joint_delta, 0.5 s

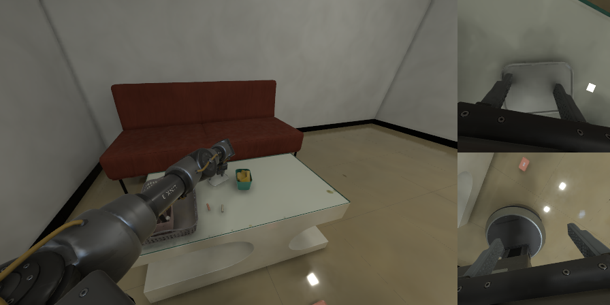R joints 156 41 -104 139 -69 55 -168, 300 -241 805, 0 0 -100, 0 -100 0, 110. L joints 86 13 -146 18 -53 33 170, 734 463 450, 19 25 -95, 81 -59 0, 70. Torso joints 318. Camera 129 43 1039, 76 42 -50, 48 -88 0

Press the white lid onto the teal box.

R502500500498498502497500 L578631730706434299237540 T498
